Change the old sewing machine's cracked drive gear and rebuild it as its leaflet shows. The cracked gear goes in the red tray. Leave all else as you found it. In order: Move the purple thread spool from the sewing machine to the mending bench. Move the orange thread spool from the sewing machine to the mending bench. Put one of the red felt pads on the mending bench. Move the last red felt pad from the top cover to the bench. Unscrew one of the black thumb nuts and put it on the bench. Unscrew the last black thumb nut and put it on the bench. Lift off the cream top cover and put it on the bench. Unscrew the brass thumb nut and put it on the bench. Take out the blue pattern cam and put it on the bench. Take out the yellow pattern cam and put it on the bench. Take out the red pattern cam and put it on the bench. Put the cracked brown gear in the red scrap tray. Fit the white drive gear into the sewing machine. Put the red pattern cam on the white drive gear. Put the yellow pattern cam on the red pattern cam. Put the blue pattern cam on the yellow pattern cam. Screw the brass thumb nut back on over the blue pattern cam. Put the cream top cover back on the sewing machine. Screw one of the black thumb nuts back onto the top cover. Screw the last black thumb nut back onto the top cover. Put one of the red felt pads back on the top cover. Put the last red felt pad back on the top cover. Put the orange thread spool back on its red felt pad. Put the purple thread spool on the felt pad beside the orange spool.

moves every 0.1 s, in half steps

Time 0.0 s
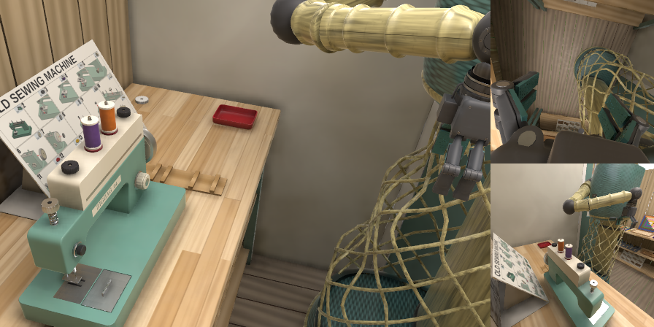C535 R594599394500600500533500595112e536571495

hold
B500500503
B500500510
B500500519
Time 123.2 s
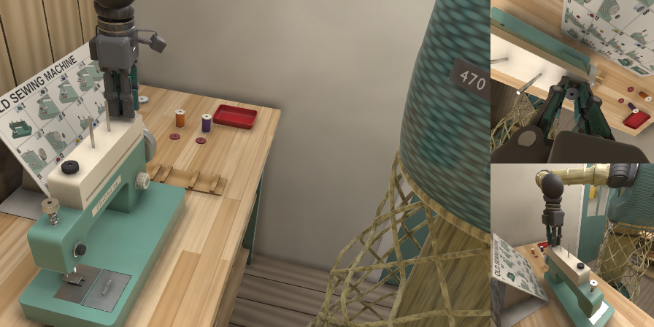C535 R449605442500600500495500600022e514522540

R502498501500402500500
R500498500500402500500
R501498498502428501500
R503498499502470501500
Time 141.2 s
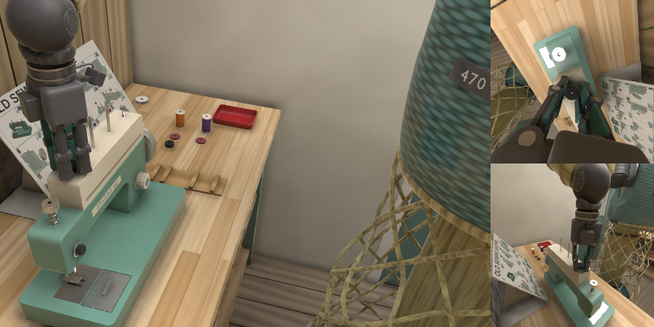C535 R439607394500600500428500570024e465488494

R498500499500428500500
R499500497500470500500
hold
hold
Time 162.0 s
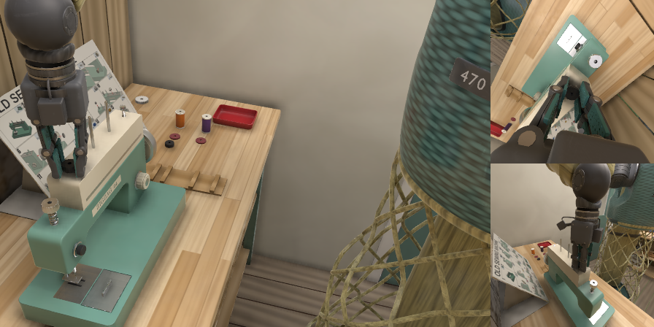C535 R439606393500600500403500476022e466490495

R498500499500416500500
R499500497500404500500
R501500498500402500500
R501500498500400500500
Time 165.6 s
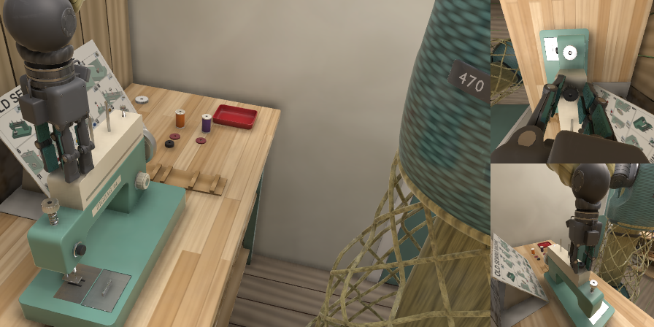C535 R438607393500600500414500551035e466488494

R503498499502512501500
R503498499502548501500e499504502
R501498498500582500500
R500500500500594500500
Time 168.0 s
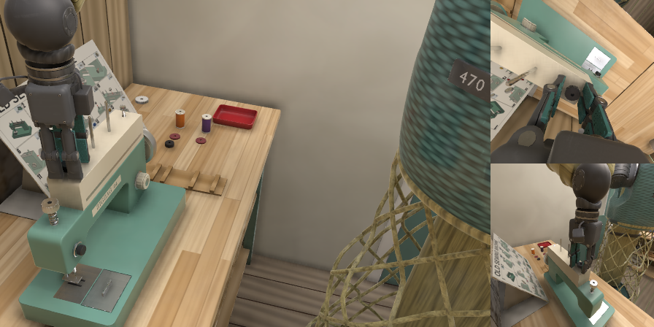C535 R439606394500600500497500400035e466490494

R501500498500598500500e500508504
R501500498500598500500
R500498500500598500500
R500498500500598500500
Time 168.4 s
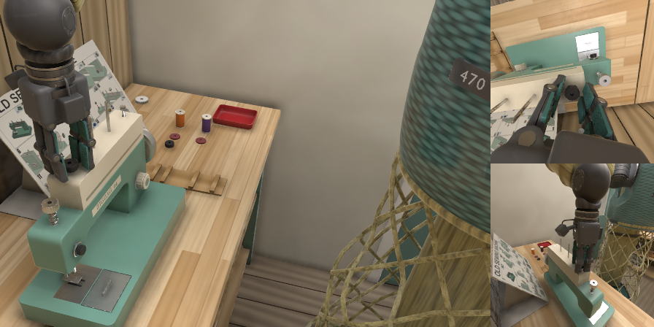C535 R438606394501600500429500429035e466490495

R501498498502598501500
R501498496502596501500e499504502
R501498498499568502500
R502500501500528500500
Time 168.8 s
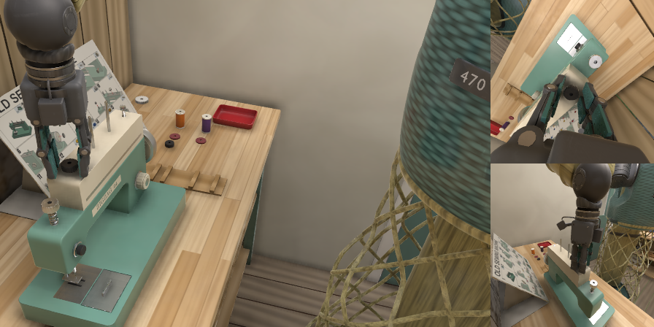C535 R438606393500600500402500480035e466491495

hold
R501500498500500500500
hold
hold
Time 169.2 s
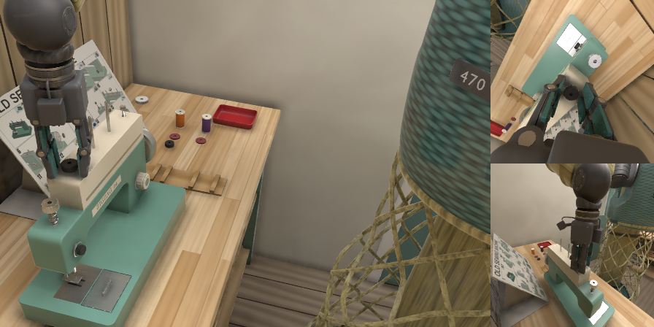C535 R438606393500600500402500481035e466491495

hold
R503498499500500500477
hold
hold
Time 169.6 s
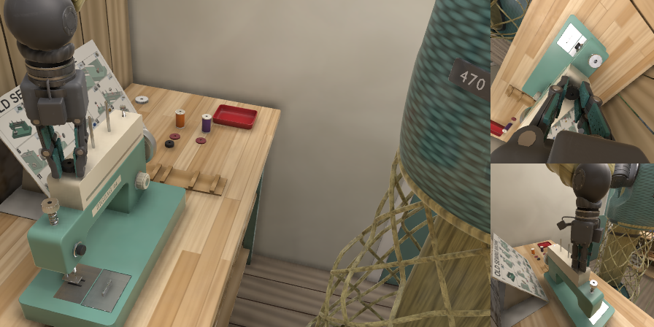C535 R439606393500600500402500481022e466491495

hold
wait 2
R501496498
R501492498500492500500
R501492498500458500500
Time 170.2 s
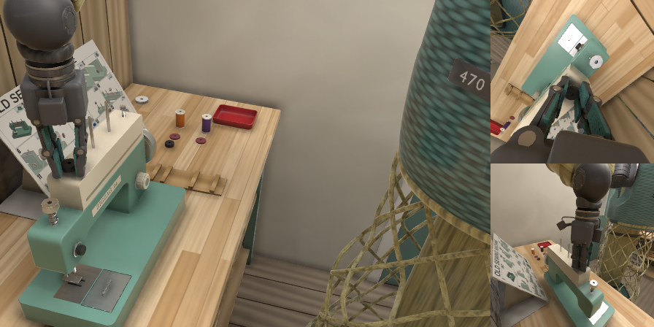C535 R439606393500600500403501474022e466491495

R501492498499422502500
R501492496500404500500
R503492497500402500500
R503492497500402500500
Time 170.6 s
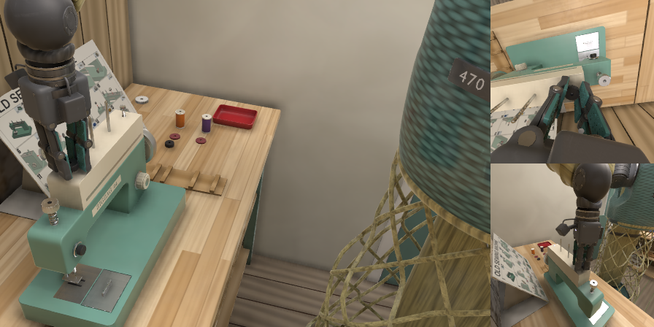C535 R439606393500600501444500417022e466490495

R503492497500402500500e503502503
R503492497498402499500
R503492497500402500500
R503492497500402500500
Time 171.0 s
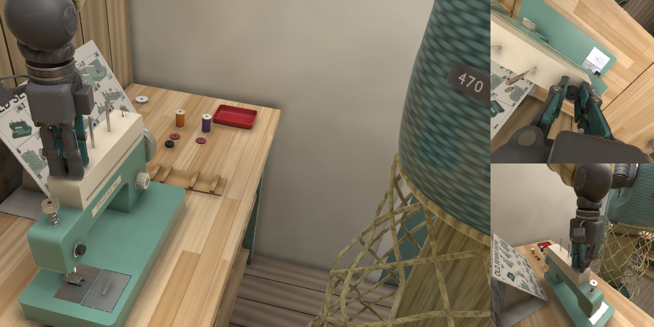C535 R439606393500600500516500401022e466490495

R503494497498402499500
R503494499500402500500
R503494499500400500500e500502504
R503494499501402498500
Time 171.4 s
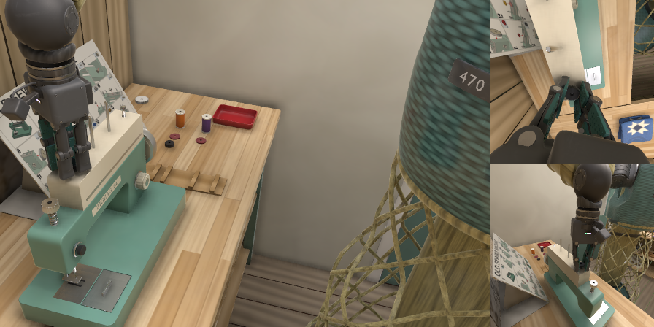C535 R439606393500600500580500440022e466490495

R503494499501402498500
R503494499500402500500
R503494499500402500500
R503494499501404498500e501502503
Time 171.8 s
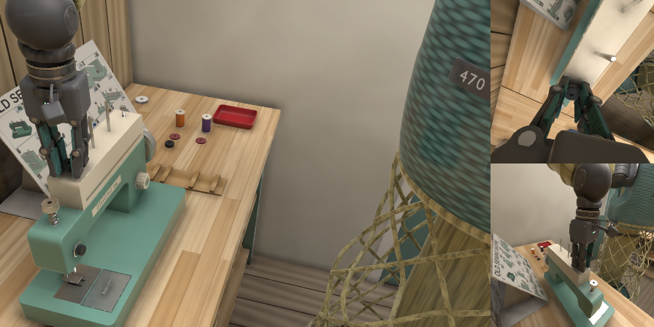C535 R439606393500600500599500511022e466489494

R501494498501402498500
R501498498500402500500
R501500498500402500500
R501500498500402500500
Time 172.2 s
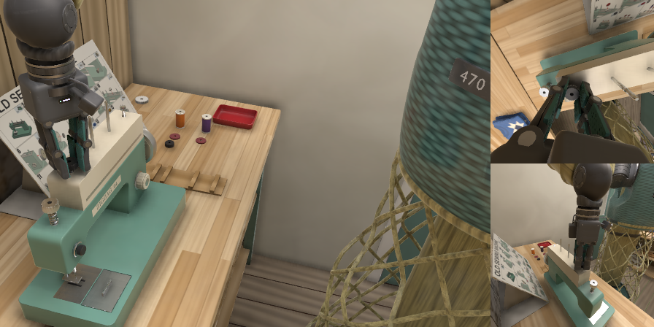C535 R439605393500600500565500576022e466489494

R501498498500402500500
R500498500500402500500e501502503
R500498500500402500500
R501500498500402500500
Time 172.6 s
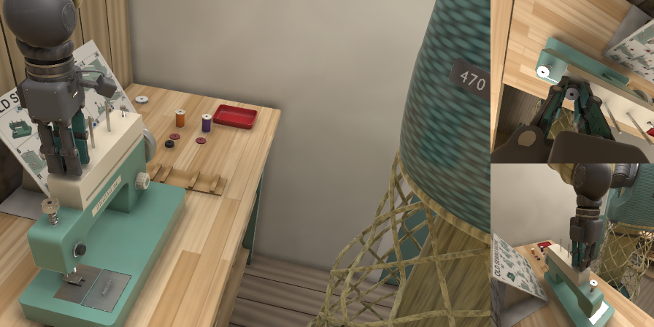C535 R439605393500600500496500600022e466488494

R503500499500402500500
R501498498500402500500
R500498500500404500500e501504503
R500498500500402500500
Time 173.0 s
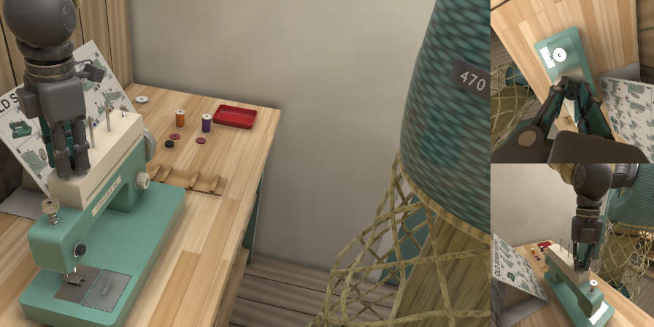C535 R439605393500600500428500570022e466488494

R500500500500428500500
R501500498500470500500
hold
R503498499
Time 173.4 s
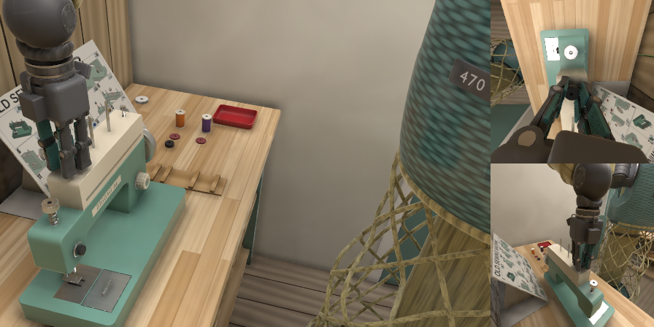C535 R439605393500600500414500552022e466488494

hold
hold
R500490500
R500482500
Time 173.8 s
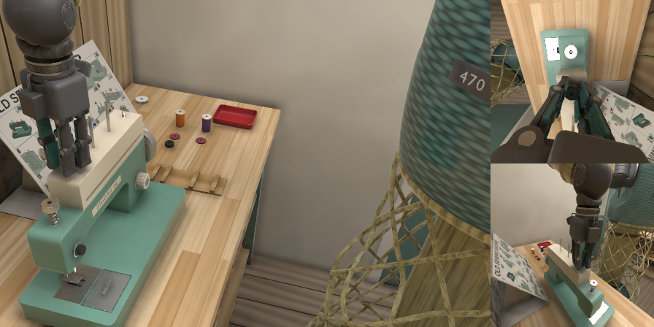C535 R439604393500600500414500552022e466488495

R500476500
R503474499
R503472499
R501468498500504500500
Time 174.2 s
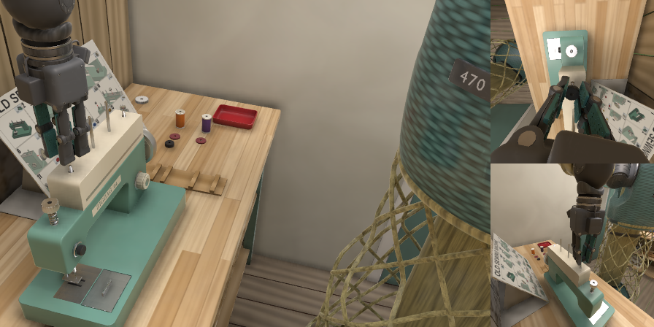C535 R439598393500600500415500552022e468486496

R501460498500512500500
R503452499500518500500
R505448509500524500500
R507450520502528501500
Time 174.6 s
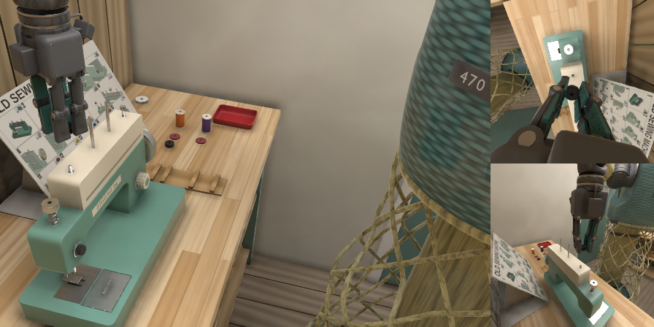C535 R439587395500600500424500565022e471484500

R513468537502532501500
R517490554500534500500
R518500563501536498500
R517500565501536498500
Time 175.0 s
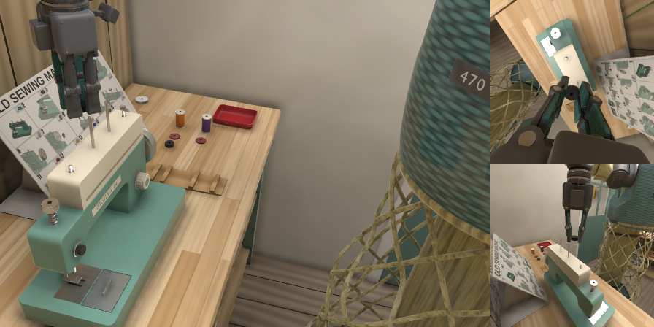C535 R443585407500600500444500583022e481489513

R518500563500534500500
R519500561502534501500
R520500564503534499500
R517500565503536499500
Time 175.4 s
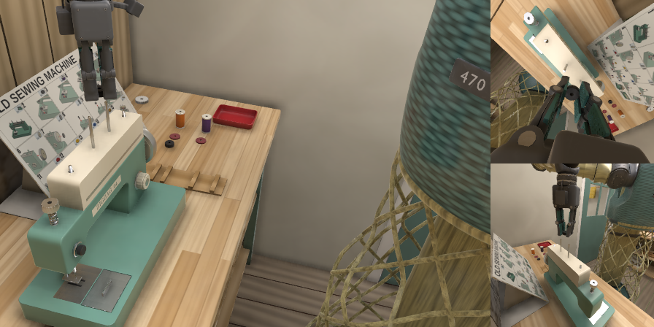C535 R446585421500600499467501595022e494503527

R517502565502536501500
R517502565502534501500
R517502565503534499500e571592537
R518502563503534499500
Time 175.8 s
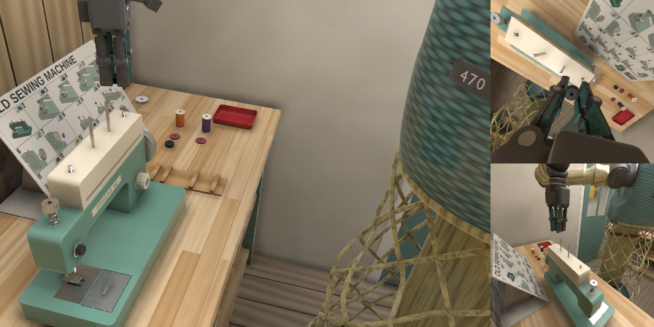C535 R450585436500600499494501600022e511524538

R521502562503536499500
R521502562502536501500
R520500564502536501500
R517498565503534499500
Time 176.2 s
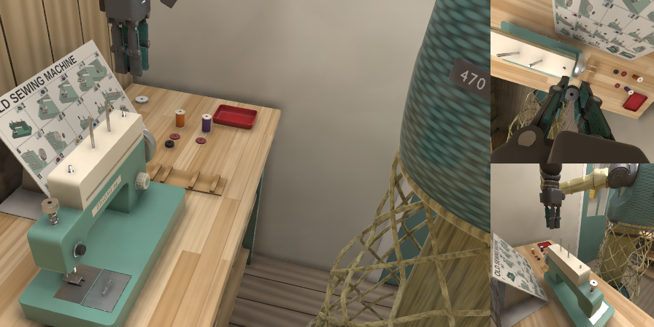C535 R454585450500600499521501598022e527544543

R517500565503534499500
R519504566503536499500e569536510
R520508564502536501500e566514513
R520510559502536501500e563498514
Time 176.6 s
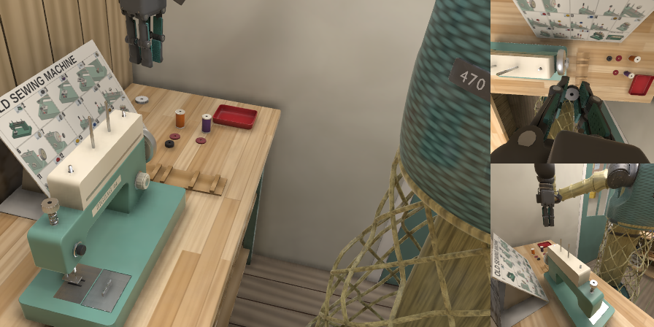C535 R458587464500600499547501588022e543553545

R519516555503534499500e559492513
R519524550501534498500
R520532549500536500500
R520536547502536501500e559506504
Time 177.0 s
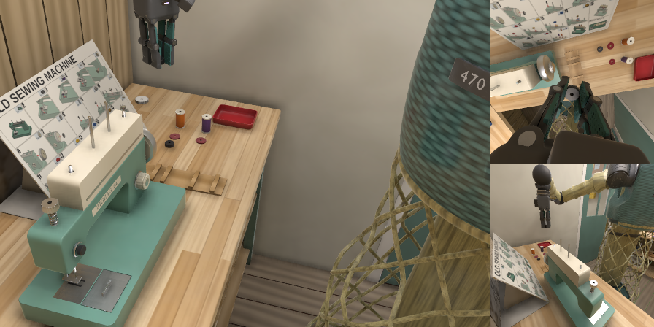C535 R462593476500600499569501572022e556555546

R521542545502534501500e555486509
R522550541500534500500
R522556537500534500500
R523560535502534501500
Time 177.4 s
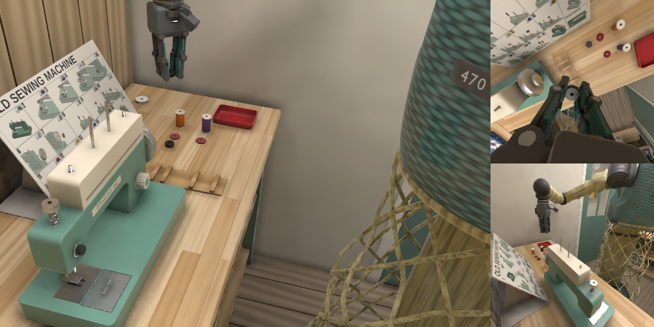C535 R467605485500600500586500552022e568556547

R524562533502534501500
R523562529500536500500
R524564531500536500500e548530487
R525566534502534501500
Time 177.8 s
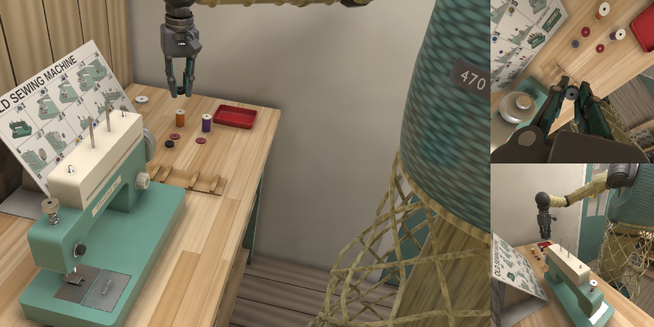C535 R472619493500600500596500527022e579561545

R525566534502534501500
R525564534500534500500e548532482
R524566533499536502500e543524485
R521566530501536503500e529492498
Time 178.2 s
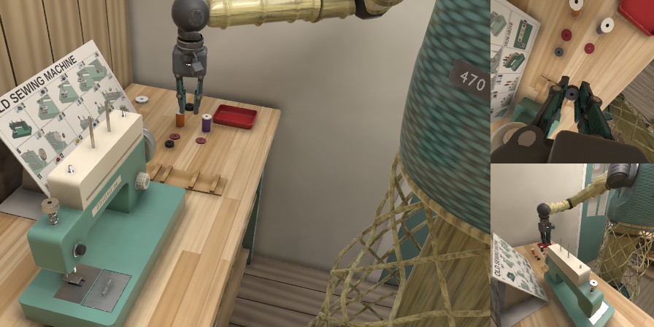C535 R477634500500600500600500499022e589567542

R520566525500534500500e517478507
R517564522500530500500e507474509
R512558518500520500500
R508554512500510500500
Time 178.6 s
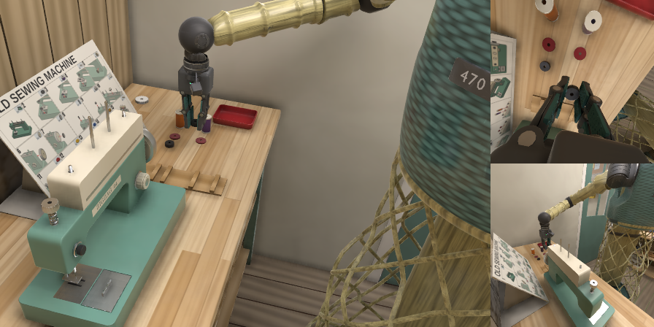C535 R480649505501600500598499480022e590563543

R506552507
R503552503501502503500
R501552498
R501548498e494520493
